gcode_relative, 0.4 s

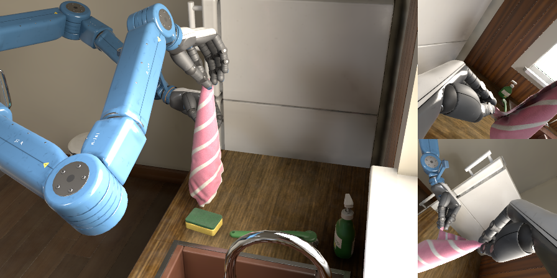R 663 -327 431, 40 -13 -91, 68 71 20, 0, tips 18 59 177, 31 73 179, 5 72 178, -18 70 173, -39 73 155. L 723 -203 210, -22 -93 -30, -97 23 1, 0, tips 20 -59 177, 31 -73 179, 5 -72 178, -18 -70 173, -39 -73 155. Camera 105 -1440 1001, 38 77 -52, 88 -47 -4

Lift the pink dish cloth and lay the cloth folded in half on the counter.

T1 G91 G1 X-0.4 Y-1.0 Z-3.7 A0.1 B-0.5 C0.0 S0.0
T2 G91 G1 X2.8 Y9.8 Z5.0 A2.0 B-0.3 C-1.7 S0.0
